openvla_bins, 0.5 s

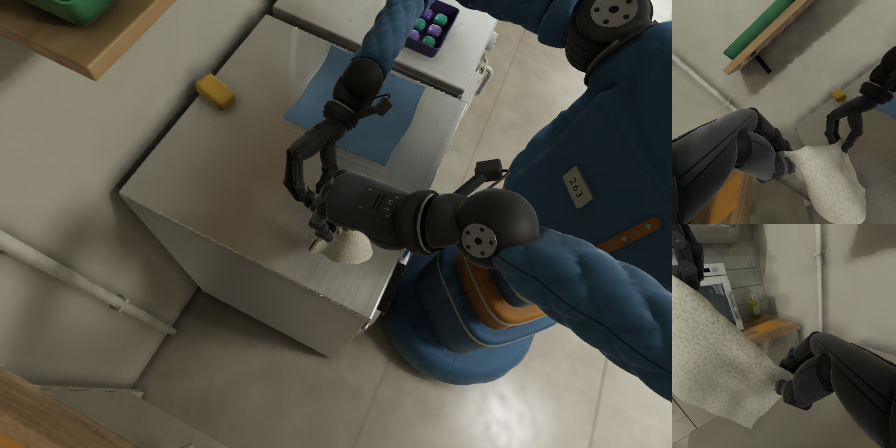R -39 -48 720, 3 95 32, -94 14 -32, 2, tips 18 42 121, 25 61 125, 6 59 124, -13 54 121. L 5 -8 535, -28 28 92, 85 51 11, 0, tips 17 -36 125, 24 -54 126, 6 -51 125, -13 -47 121. Camera 1618, 9 -39 -92

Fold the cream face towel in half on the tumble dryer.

135 78 137 171 143 175 0 128 128 128 128 128 128 128 128 128 128 128 128 101 120 146 129 125 129 0 128 128 128 128 128 128 128 128 128 128 128 128
